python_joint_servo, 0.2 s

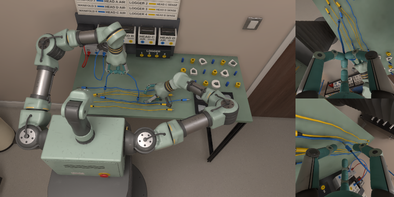R joints 106 72 -120 118 140 -57 -48, 396 -235 939, 1 65 -76, 0 76 65, 47, tips 0 -31 147, 28 16 147, -27 16 147. L joints 112 0 -75 88 -117 133 44, 393 -81 1160, 0 0 -100, 100 -1 0, 1, tips 0 9 134, 5 -5 133, -7 -5 133. Torso joints 347. Base. Camera -302 -198 2035, 53 -3 -85, 2 -100 5
right.servo_j([1.856, 1.250, -2.102, 2.054, 2.437, -0.996, -0.842])
right.gripper.move(0.047)
right.move_thumb(0.000, -0.031, 0.147)
right.move_index(0.028, 0.016, 0.147)
right.move_middle(-0.027, 0.016, 0.147)
left.servo_j([1.955, 0.003, -1.306, 1.534, -2.041, 2.317, 0.772])
left.gripper.move(0.001)
left.move_thumb(0.000, 0.009, 0.134)
left.move_index(0.005, -0.005, 0.133)
left.move_middle(-0.007, -0.005, 0.133)
torso.move(0.347)
base.move(0.000, 0.000, 0.000)

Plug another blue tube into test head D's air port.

right.servo_j([1.931, 1.146, -2.158, 2.119, 2.222, -0.996, -0.579])
right.gripper.move(0.037)
right.move_thumb(0.000, -0.027, 0.146)
right.move_index(0.023, 0.013, 0.146)
right.move_middle(-0.023, 0.013, 0.146)
left.servo_j([1.956, 0.002, -1.306, 1.533, -2.041, 2.317, 0.772])
left.gripper.move(0.000)
left.move_thumb(0.000, 0.004, 0.131)
left.move_index(0.002, -0.002, 0.130)
left.move_middle(-0.002, -0.001, 0.129)
